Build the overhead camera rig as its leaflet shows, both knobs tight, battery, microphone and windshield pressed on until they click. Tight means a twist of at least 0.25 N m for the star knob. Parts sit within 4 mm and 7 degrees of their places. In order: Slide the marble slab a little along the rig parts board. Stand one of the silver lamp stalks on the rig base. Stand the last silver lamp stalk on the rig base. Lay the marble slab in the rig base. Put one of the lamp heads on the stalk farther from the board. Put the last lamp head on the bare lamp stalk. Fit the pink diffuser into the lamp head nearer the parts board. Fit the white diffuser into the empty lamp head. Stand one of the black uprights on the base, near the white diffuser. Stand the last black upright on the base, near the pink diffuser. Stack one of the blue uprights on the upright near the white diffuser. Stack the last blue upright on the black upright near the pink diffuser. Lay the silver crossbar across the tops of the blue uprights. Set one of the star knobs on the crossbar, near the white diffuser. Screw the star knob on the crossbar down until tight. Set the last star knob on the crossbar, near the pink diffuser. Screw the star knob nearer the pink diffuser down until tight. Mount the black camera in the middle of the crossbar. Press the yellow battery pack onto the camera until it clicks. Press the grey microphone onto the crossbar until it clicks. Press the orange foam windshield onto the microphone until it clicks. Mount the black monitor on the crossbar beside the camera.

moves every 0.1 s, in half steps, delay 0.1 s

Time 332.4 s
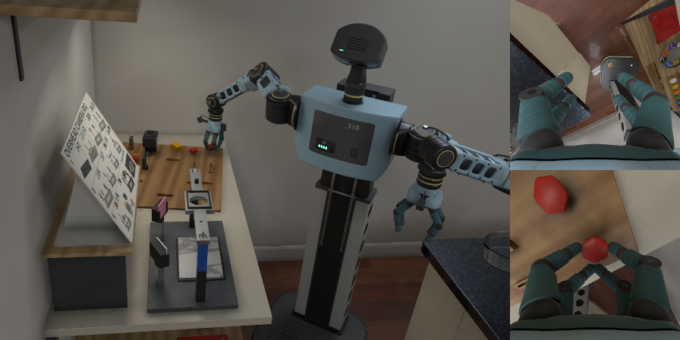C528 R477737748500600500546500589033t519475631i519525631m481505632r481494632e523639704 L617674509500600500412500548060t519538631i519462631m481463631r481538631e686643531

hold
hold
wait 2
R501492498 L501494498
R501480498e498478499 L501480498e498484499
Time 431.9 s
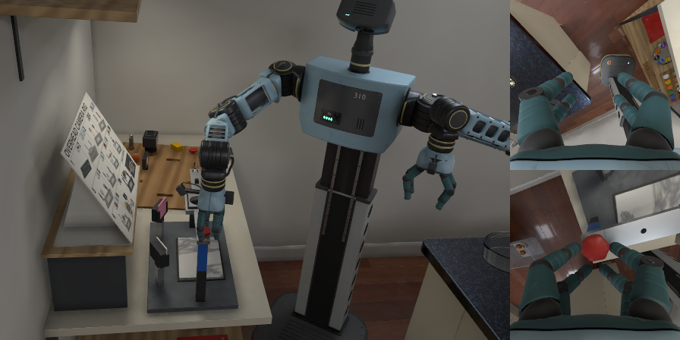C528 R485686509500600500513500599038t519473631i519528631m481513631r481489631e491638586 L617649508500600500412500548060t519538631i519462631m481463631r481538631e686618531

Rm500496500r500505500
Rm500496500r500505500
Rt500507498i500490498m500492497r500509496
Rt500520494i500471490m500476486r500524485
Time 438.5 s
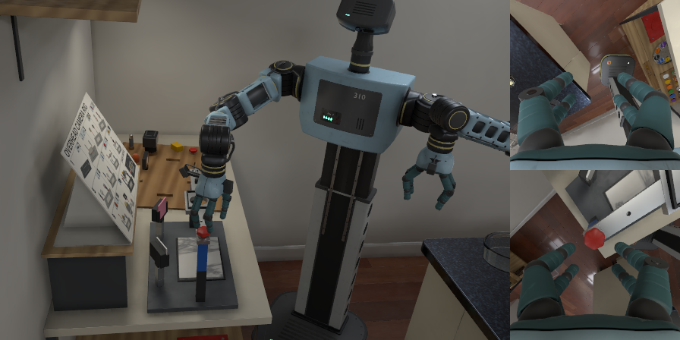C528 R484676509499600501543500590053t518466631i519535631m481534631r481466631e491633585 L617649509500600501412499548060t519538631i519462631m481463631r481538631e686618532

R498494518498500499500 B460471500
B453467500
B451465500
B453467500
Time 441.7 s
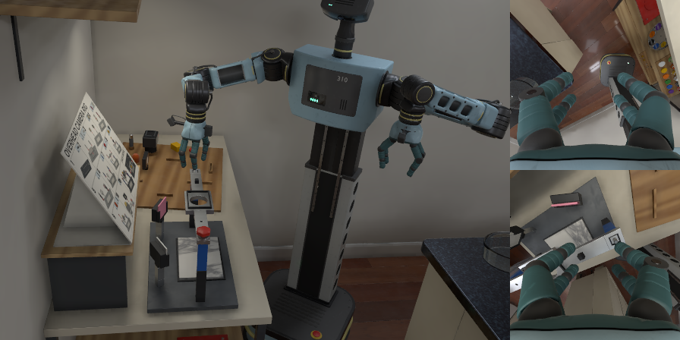C528 R466676592499600499531501595053t518466631i519535631m481534631r481466631e463636665 L612649550500600500412500548060t519538631i519462631m481463631r481538631e681618572

R464500629501490498500
R465502630502490497500
R465506630501488498500
R468512630503488499500
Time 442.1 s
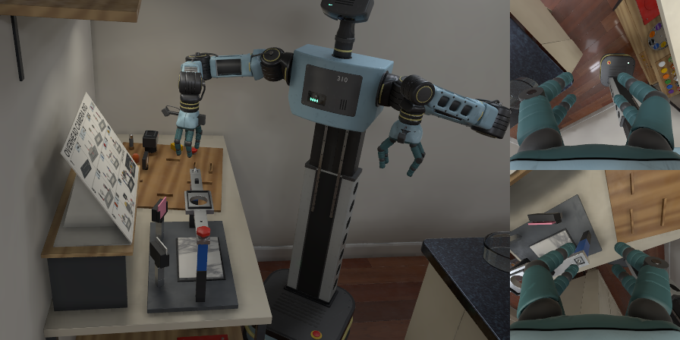C528 R459676613499600499525501597053t518466631i519535631m481534631r481466631e462630687 L611649550500600500412500548060t519538631i519462631m481463631r481538631e681618572

R471520629503488499500
R476530628501490498500
R480538626501490498500
R484544623501490498500
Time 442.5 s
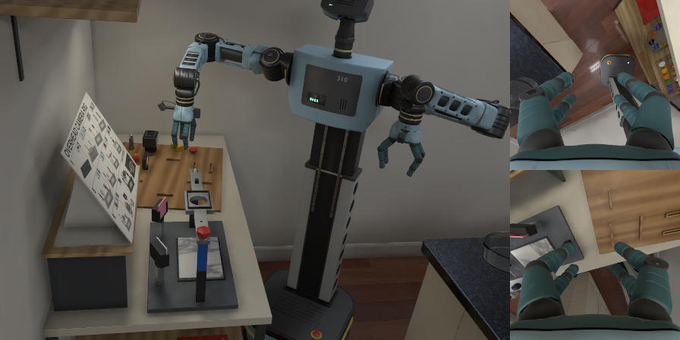C528 R454681635500600500518500598053t518466631i519534631m481534631r481466631e467616708 L611649550500600500412500548060t519538631i519462631m481463631r481538631e681618572

R485548622500490500500
R487550623500490500500
R487550623500490500500
R487548623502488501500
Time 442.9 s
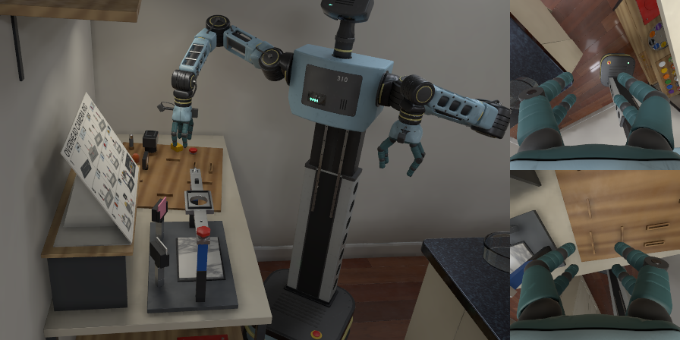C528 R451689655500600499512501599053t518466631i519534631m481534631r481466631e476602719 L611649550500600500412500548060t519538631i519462631m481463631r481538631e681618572

R485548622502488501500
R488550621502490501500
R488550621500490500500
R491550620500490500500e525494521
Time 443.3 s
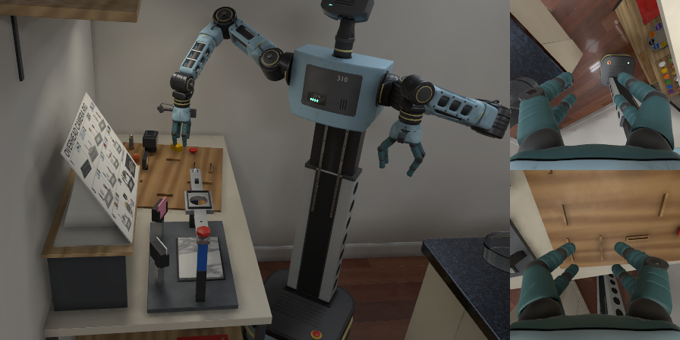C528 R448698675500600500506500600053t518466631i519534631m481534631r481466631e483595723 L611649550500600500412500548060t519538631i519462631m481463631r481538631e681618572

R493552620502490501500
R498552616502490501500
R503552612502490501500
R509548604502492501500
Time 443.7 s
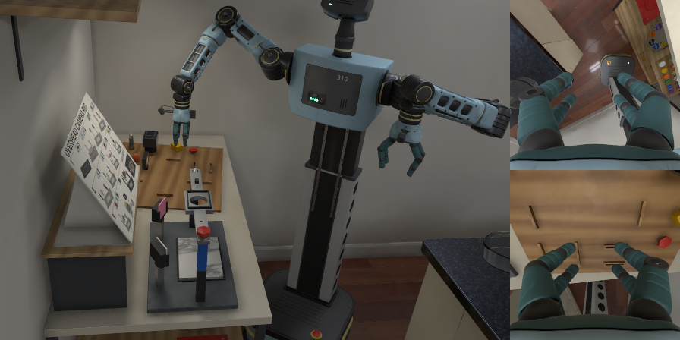C528 R446707695500600499500501600053t518466631i519534631m481534631r481466631e487595727 L611649550500600500412500548060t519538631i519462631m481463631r481538631e681618572

R513546597502492501500
R519544591502494501500
R525544590500494500500e512520518
R528544590500494500500
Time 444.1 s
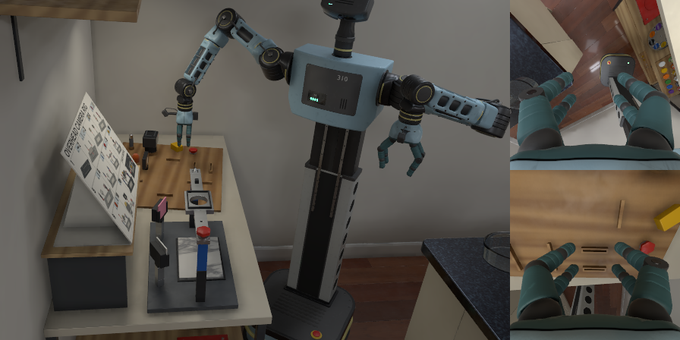C528 R448715712500600500495500600053t518466631i519534631m481534631r481466631e488597728 L611649550500600500412500548060t519538631i519462631m481463631r481538631e681618572

R529546588500494500500
R530546586502494501500
R530546586502494501500
R530546586502494501500
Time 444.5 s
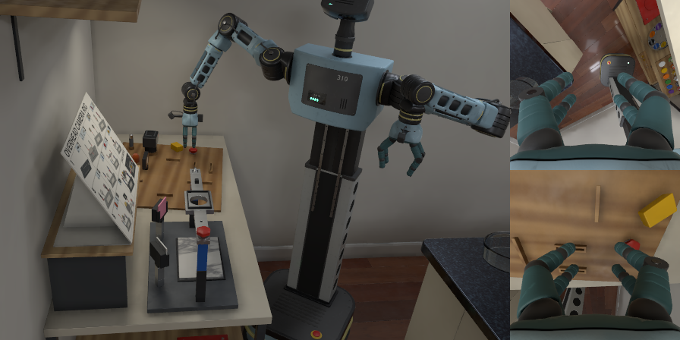C528 R452723726500600499492501600053t518466631i519534631m481534631r481466631e490601732 L611649550500600500412500548060t519538631i519462631m481463631r481538631e681618572

R528546585502494501500e527546527
R527542580502494501500
R525536569
R520528554500496500500
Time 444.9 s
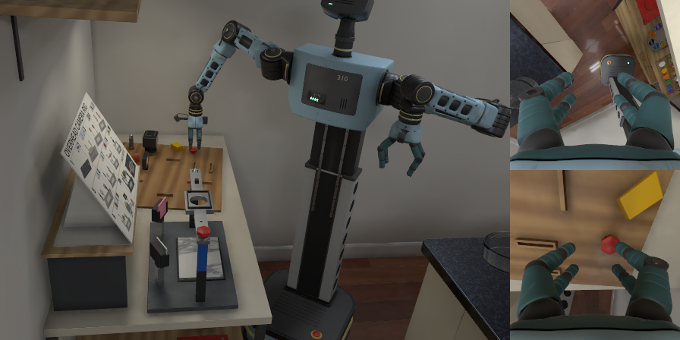C528 R456731740500600500488500599053t518466631i519534631m481534631r481466631e494609736 L611649550500600500412500548060t519538631i519462631m481463631r481538631e681618572

R515520539e520528513
R509510523
hold
hold
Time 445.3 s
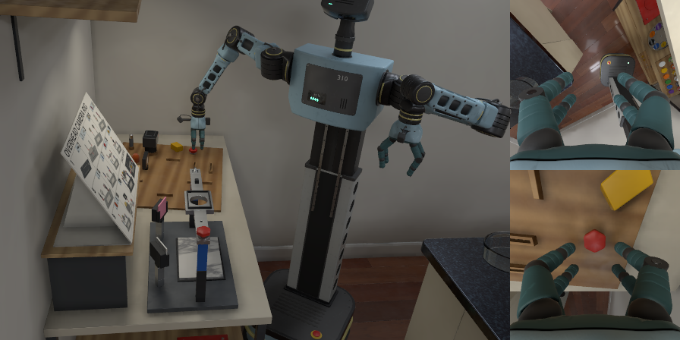C528 R458734746500600499487501599053t518466631i519534631m481534631r481466631e498614739 L611649550500600500412500548060t519538631i519462631m481463631r481538631e681618572

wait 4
R501500498
R502500497
hold
R502500497
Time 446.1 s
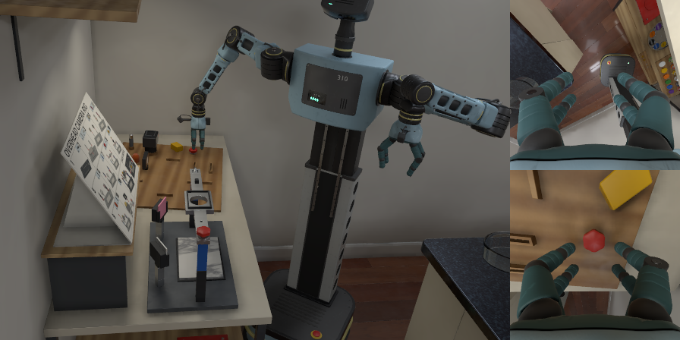C528 R459734747500600500487500599053t518466631i519534631m481534631r481466631e498614739 L611649550500600500412500548060t519538631i519462631m481463631r481538631e681618572

hold
hold
hold
R502508501
R502518501502498501500e500514500
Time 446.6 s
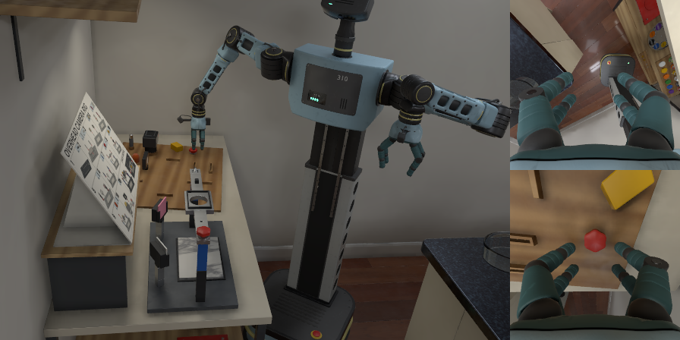C528 R459734746500600500487500599053t518466631i519534631m481534631r481466631e498614739 L611649550500600500412500548060t519538631i519462631m481463631r481538631e681618572

R503526499e504530505
R501528498e515538510
R503528499e532548514
R503526499e542554516
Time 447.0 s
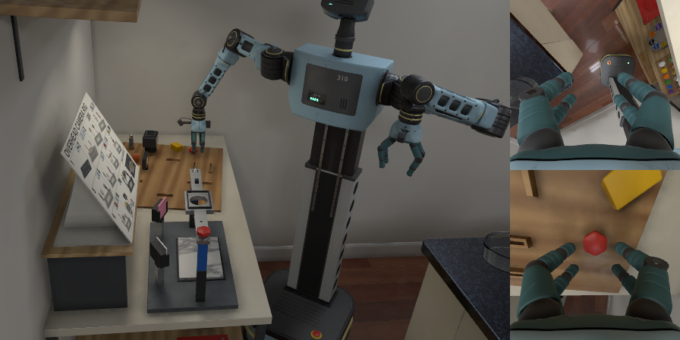C528 R459738746500600500486500599053t518466631i519534631m481534631r481466631e499618739 L611649550500600500412500548060t519538631i519462631m481463631r481538631e681618572

R504518501
hold
R502504501
hold
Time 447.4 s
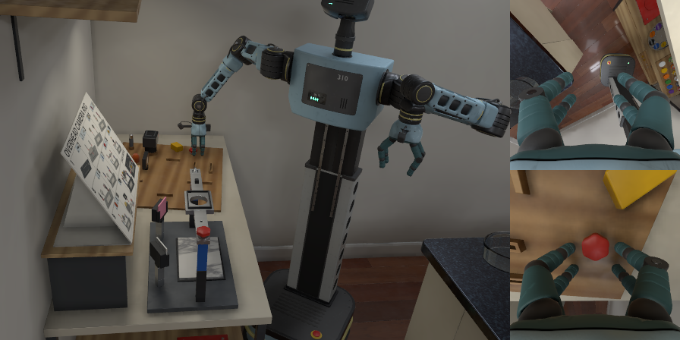C528 R459742746500600500486500599053t518466631i519534631m481534631r481466631e504625741 L612649550500600500412500548060t519538631i519462631m481463631r481538631e681617572

hold
hold
R500498500t500502500i500497500m500497500r500504500
Rt500507499i500490499m500490499r500510499
Rt500505500i500495500m500495500r500505500
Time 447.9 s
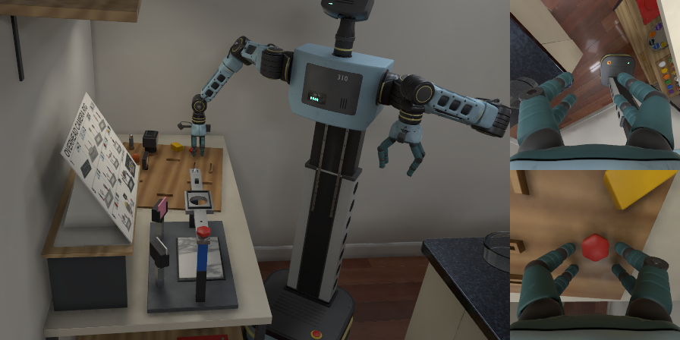C528 R459742746499600500486500599052t518466631i519534631m481534631r481467631e504625741 L611649550500600500412500548060t519538631i519462631m481463631r481538631e681618572

Rt500505500i500495500m500496500r500505500
Rt500505500i500496500m500496500r500505500
Rt500505500i500495500m500496501
Rt500505500i500495500m500496500r500505500
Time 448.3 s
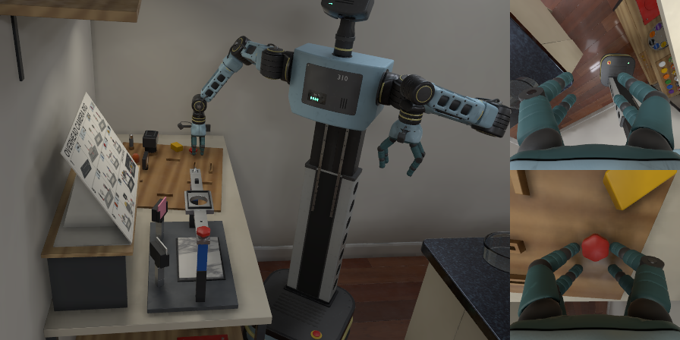C528 R459742746499600500486500599039t518473631i519527631m481527631r481474631e504625741 L611649550500600500412500548060t519538631i519462631m481463631r481538631e681617572

Rt501500500i500501500m500496500r500505500
Ri500501500m500495500r500505500
Rr500505500
Rm500496500r500505500
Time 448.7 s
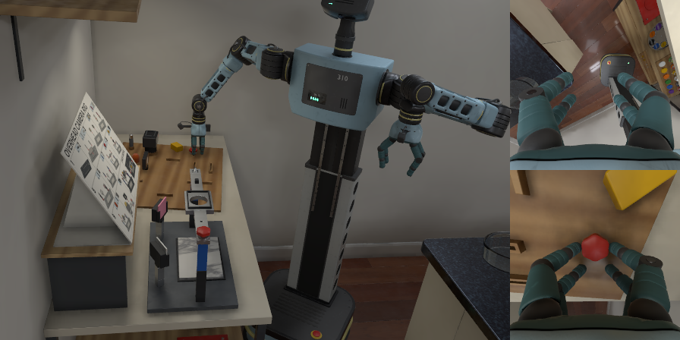C528 R459742746499600500486500599037t519474631i519527631m481523631r481479631e504625741 L612649550500600500412500548060t519538631i519462631m481463631r481538631e681617572

Rt499500500m500495500r500505500
Rr500505500
Rm500496500r500505500
Rm500496500r500505500
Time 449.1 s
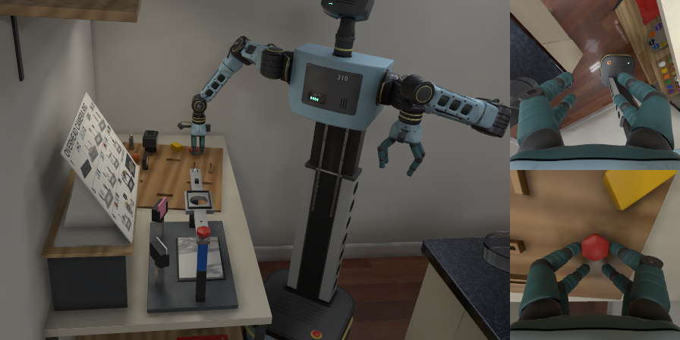C528 R459742746499600500486500599037t519474631i519527631m481517631r481485631e504625741 L611649550500600500412500548060t519538631i519462631m481463631r481538631e681617572

Rm500496500r500505500
Rm500496500r500505500
Rm500496500r500505500
Rm500496500r500505500
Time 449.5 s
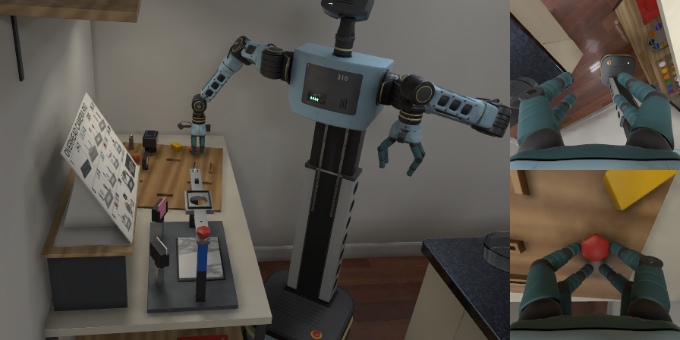C528 R459742746499600500486500599037t518474631i519527631m481513631r481490631e504625741 L611649550500600500412500548060t519538631i519462631m481463631r481538631e681617572

Rm500496500r500504500
Rm500496500
Rm500495500
Rm500495500
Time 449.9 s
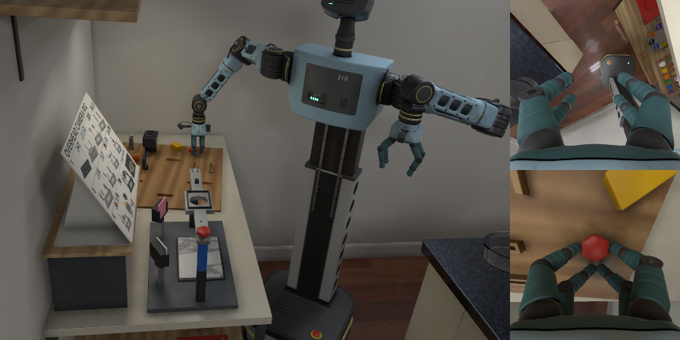C528 R459742746499600500486500599037t518474631i519527631m481509631r481495631e504625741 L611649550500600500412500548060t519538631i519462631m481463631r481538631e681617572

Rt500505499i500494499m500495498r500506497
Rt500511497i500484496m500487493r500515492
Rt500516495i500476492m500479488r500523487
R500496500t500515495i500476492m500479488r500523487
R499490497m500479488
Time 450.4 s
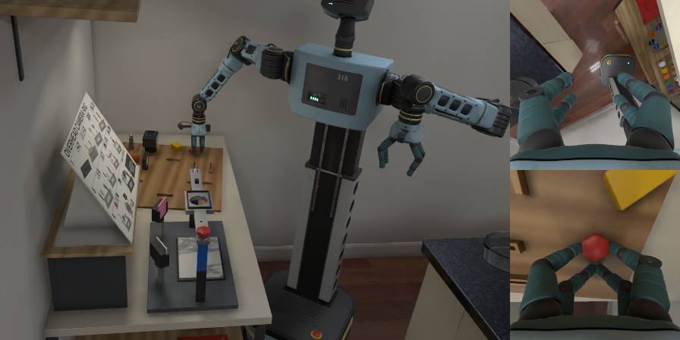C528 R459742746499600500486500599032t518477631i519525631m481507631r481496631e504625741 L611649550500600500412500548060t519538631i519462631m481463631r481538631e681618572

R498482496t500510498i500483495m500485493r500516492e505490503
R501480496t500506499i500489497m500491495r500511495
R501480496
R501480496
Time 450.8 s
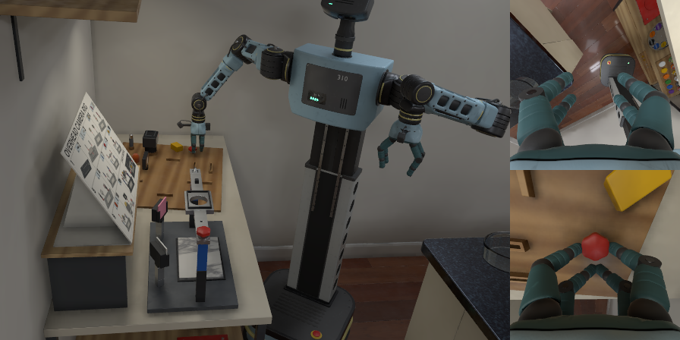C528 R458740746499600500486499599032t518476631i519525631m481507631r481496631e504623742 L611649550500600500412500548060t519538631i519462631m481463631r481538631e681618572

R498484496i500490497r500511495
R499490497
hold
hold
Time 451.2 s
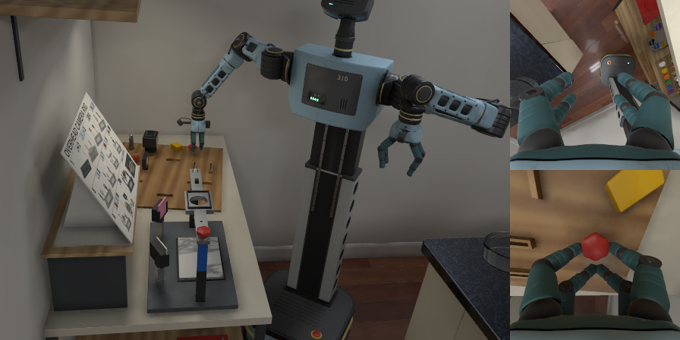C528 R458737745499600500486499599033t518476631i519525631m481508631r481496631e505621742 L612649550500600500412500548060t519538631i519462631m481463631r481538631e681618572

hold
R498492492500496500500
R496484481500492500500
R492472464500486500500
R490464450500482500500
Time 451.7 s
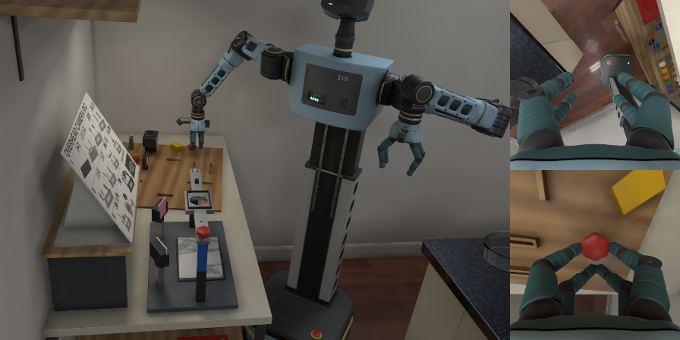C528 R458735743499600500483500599033t518476631i519525631m481508631r481496631e504620742 L611649550500600500412500548060t519538631i519462631m481463631r481538631e681618572

R484452432500476500500e487462494
R480444420500470500500t500508498i500487497m500487495r500513494
R479438412500466500500t500510497i500484495m500485493r500515492
R479434408498464499500t501511497i500482495m500483492r500517491e488464490
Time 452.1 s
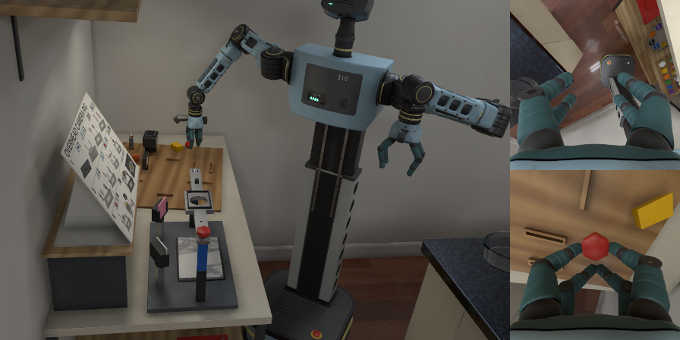C528 R455727732499600501469499595032t518476631i519525631m481508631r481497631e502613741 L611649550500600500412500548060t519538631i519462631m481463631r481538631e681618572

R479432405498464499500t501513496i500480493m500481490r500519489
R477430404498464499500t500514495i500478492m500479488r500521487
R477430404500464500500i500477492m500478488r500522487e488480492
R479430405500464500500
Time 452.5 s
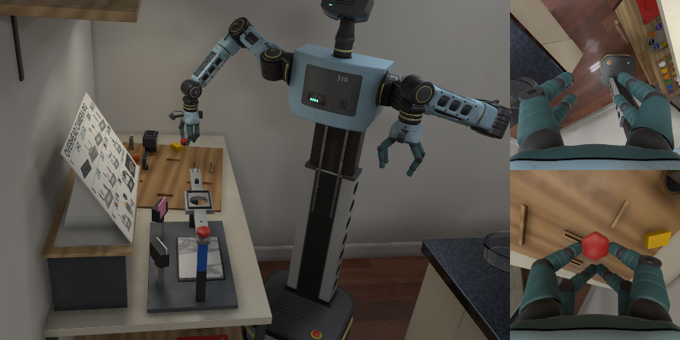C528 R452716716499600501450499587031t519477630i519524631m481507631r481497631e500607739 L611649550500600500412500548060t519538631i519462631m481463631r481538631e680618572

R480432403498462499500
R480432403498462499500
R483434401498462499500e475502486
R486436400500462500500
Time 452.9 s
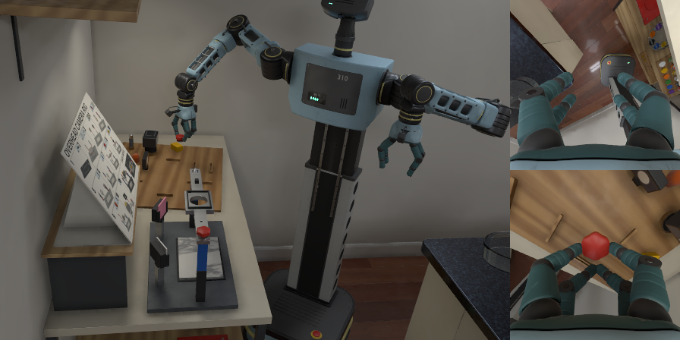C528 R448704699499600501432499574031t518478630i519524631m481507631r481497631e498604737 L611649550500600500412500548060t519538631i519462631m481463631r481538631e681617572

R491444404498462499500
R495452409498460499500
R501460417498458499500
R503466426500458500500
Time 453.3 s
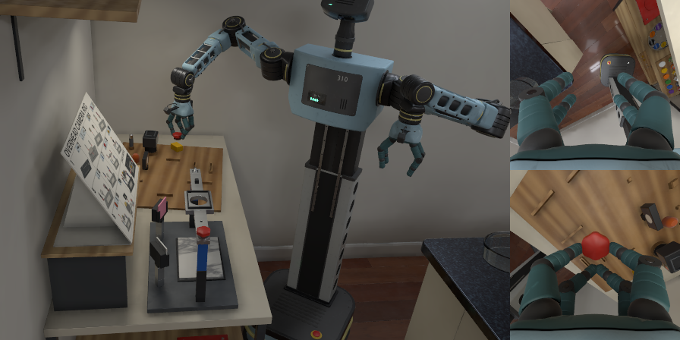C528 R447695683500600500417500556031t518478630i519524631m481507631r481497631e493605734 L611649550500600500412500548060t519538631i519462631m481463631r481538631e681618572

R507470431500456500500t500512497i500479493m500480490r500519489
R512474431500456500500t500507499i500486496m500486494r500513493e469518482
R513476432498456499500t500505499i500489497m500490495r500510495
R516478432498456499500
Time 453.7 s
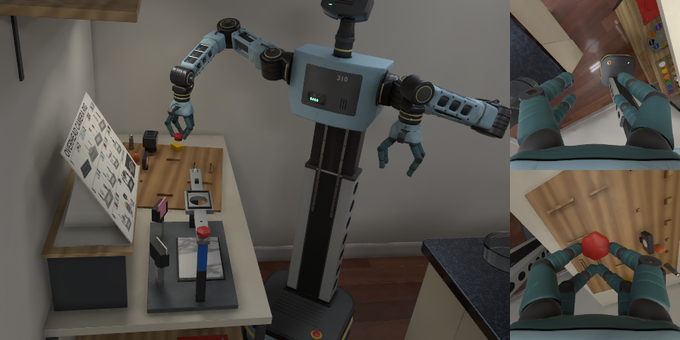C528 R448690671500600501406499534032t518477631i519524631m481508631r481497631e487606731 L611649550500600500412500548060t519538631i519462631m481463631r481538631e681618572

R516480432498456499500i500490497
R517480430497456501500
R517480430499456502500
R518480428500456500500
